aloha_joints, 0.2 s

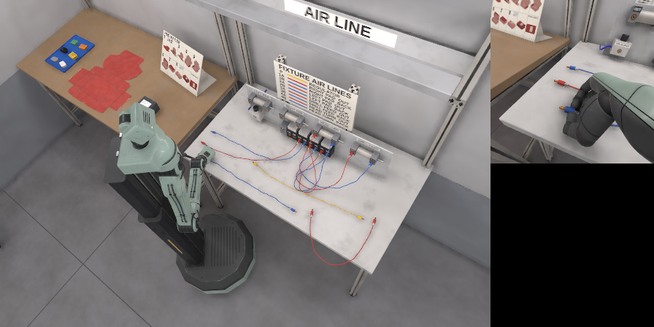R joints -84 -24 121 -1 -53 41, 81 379 -3, -35 27 -90, 61 79 0, 1, tips 23 40 128, 25 68 130, 8 52 86, -13 49 77. Torso joints 745. Base. Camera 609 -826 1925, -12 50 -86, 99 -2 -15
[-1.473, -0.421, 2.109, -0.026, -0.920, 0.721, 0.01, 0.023, 0.040, 0.128, 0.025, 0.068, 0.130, 0.008, 0.052, 0.086, -0.013, 0.049, 0.077, 0.745, 0.000, 0.000, 0.000]

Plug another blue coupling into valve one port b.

[-1.473, -0.421, 2.107, -0.026, -0.917, 0.721, 0.00, 0.023, 0.043, 0.127, 0.026, 0.066, 0.129, 0.008, 0.052, 0.083, -0.013, 0.049, 0.073, 0.745, 0.000, 0.000, -0.001]
